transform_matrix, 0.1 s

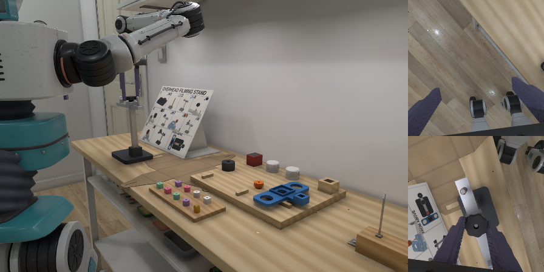R 410 -257 249, 0 0 -100, -10 99 0, 38. L 508 92 247, 0 0 -100, 0 -100 0, 128. Base. Camera -729 -469 359, 97 -5 -23, -6 -100 -1
right matrix: -0.995 -0.103 0.003 0.410 -0.103 0.995 -0.002 -0.257 -0.003 -0.002 -1.000 0.249; gripper: 0.038
left matrix: 1.000 0.000 0.000 0.508 0.000 -1.000 0.000 0.092 0.000 0.000 -1.000 0.247; gripper: 0.128
base: 0.000 0.000 0.000

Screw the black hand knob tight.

right matrix: -0.999 0.037 0.003 0.410 0.037 0.999 -0.002 -0.257 -0.003 -0.002 -1.000 0.249; gripper: 0.002
